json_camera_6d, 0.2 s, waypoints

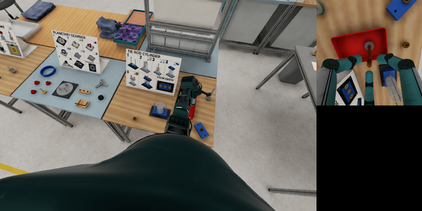R 214 -38 903, 0 50 87, -82 50 -28, 37, tips 0 -27 152, 24 14 152, -23 14 152. Base. Camera 1720, 0 -50 -87
{"arm": {"position": [0.214, -0.038, 0.903], "rotation": [0.571, 0.712, -0.409, -0.821, 0.497, -0.281], "gripper": 0.037, "thumb": [0.000, -0.027, 0.152], "index": [0.024, 0.014, 0.152], "middle": [-0.023, 0.014, 0.152]}, "base": [0.000, 0.000, 0.000]}

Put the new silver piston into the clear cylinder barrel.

{"arm": {"position": [0.214, -0.048, 0.886], "rotation": [0.571, 0.712, -0.409, -0.821, 0.496, -0.283], "gripper": 0.038, "thumb": [0.000, -0.027, 0.152], "index": [0.024, 0.013, 0.152], "middle": [-0.024, 0.014, 0.152]}, "base": [0.000, 0.000, 0.000]}
